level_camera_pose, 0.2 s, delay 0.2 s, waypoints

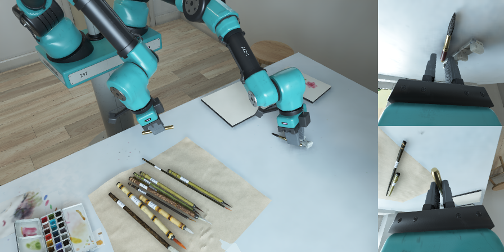R -102 618 631, 33 94 10, -29 0 96, 10. L 330 665 626, 30 92 -24, 64 0 77, 22. Camera 1445, -1 70 72, 100 1 0
R475654408533594510471500596010 L583666407530592476564500577022

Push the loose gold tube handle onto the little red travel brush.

R475655408533594510471500596000 L583670407529593476564500577000
